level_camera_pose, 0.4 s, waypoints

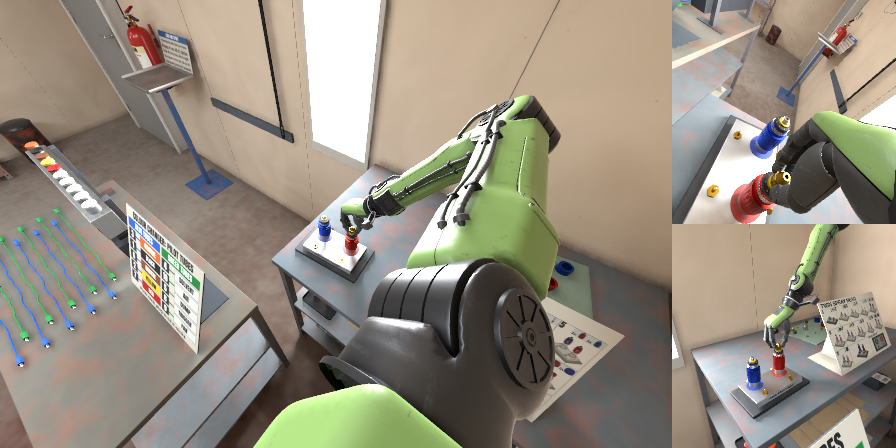R 51 645 522, 0 100 0, -70 0 71, 13, tips 15 30 124, 24 57 125, 7 59 125, -10 42 57. Base. Head -52 50. Camera 1633, 0 77 64, 100 0 0
R513661380500600500430500571013t500500500i500500500m500500500r500500500 B500500500 E500500

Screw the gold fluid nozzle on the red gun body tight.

R513661380500600499449501586000t502511497i499495498m500495498r500501499
